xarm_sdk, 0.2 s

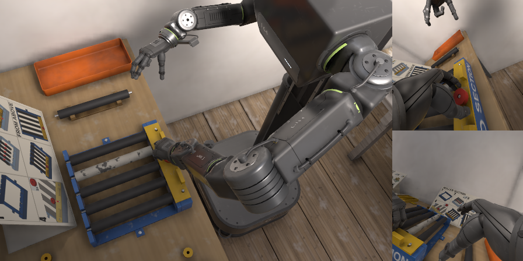R 394 -197 987, 43 51 -74, 86 2 51, 81, tips 13 -11 103, 20 89 104, 5 89 105, -8 34 56, -18 33 50. L 420 28 879, 1 0 -100, -34 94 0, 44, tips 13 -11 105, 20 -68 106, 5 -67 105, -8 -34 55, -18 -33 50. Base. Camera 601 460 1905, -25 -41 -88, -91 41 7
right.set_servo_cartesian([393.8, -196.5, 986.7, 145.4, -25.3, 107.9])
right.set_gripper_position(850)
right.move_thumb(12.7, -10.6, 103.2)
right.move_index(19.8, 88.9, 104.3)
right.move_middle(5.3, 89.5, 105.3)
right.move_ring(-8.2, 33.5, 55.9)
right.move_little(-18.2, 32.6, 50.4)
left.set_servo_cartesian([419.8, 27.8, 879.0, -179.8, 0.7, -160.1])
left.set_gripper_position(465)
left.move_thumb(12.9, -10.7, 104.8)
left.move_index(20.0, -67.6, 105.7)
left.move_middle(5.3, -67.3, 105.2)
left.move_ring(-8.1, -33.5, 55.0)
left.move_little(-18.0, -32.9, 49.9)
base.move(0.0, 0.0, 0.0)

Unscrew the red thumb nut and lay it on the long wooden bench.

right.set_servo_cartesian([393.8, -196.6, 986.8, 145.4, -25.4, 107.9])
right.move_thumb(12.5, -10.3, 103.3)
right.move_index(19.9, 89.0, 104.3)
right.move_ring(-8.1, 34.2, 55.3)
right.move_little(-18.1, 32.6, 50.3)
left.set_servo_cartesian([419.8, 29.4, 880.4, -180.1, 0.0, -195.6])
left.set_gripper_position(466)
left.move_thumb(12.9, -10.9, 104.8)
left.move_index(20.0, -67.4, 105.7)
left.move_middle(5.3, -67.4, 105.2)
left.move_ring(-8.1, -33.5, 54.6)
left.move_little(-17.8, -33.0, 49.9)
base.move(-0.1, 0.1, 0.0)
